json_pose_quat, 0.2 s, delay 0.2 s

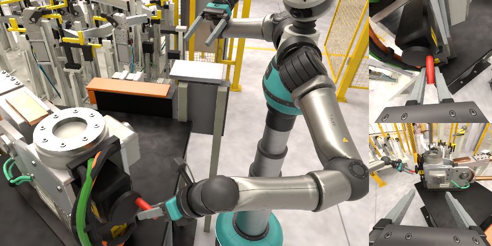R 321 32 476, 42 76 -50, 83 -54 -12, 80. L 370 509 233, 72 -15 -68, -48 -81 -33, 21. Camera 220 882 828, 13 -77 -63, -99 -17 1
{"right": {"position": [0.321, 0.032, 0.476], "rotation": [0.284, -0.775, -0.388, -0.411], "gripper": 0.080}, "left": {"position": [0.370, 0.509, 0.233], "rotation": [0.053, -0.866, 0.300, -0.396], "gripper": 0.021}}

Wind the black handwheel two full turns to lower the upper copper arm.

{"left": {"position": [0.372, 0.509, 0.234], "rotation": [0.054, -0.866, 0.299, -0.397], "gripper": 0.000}}
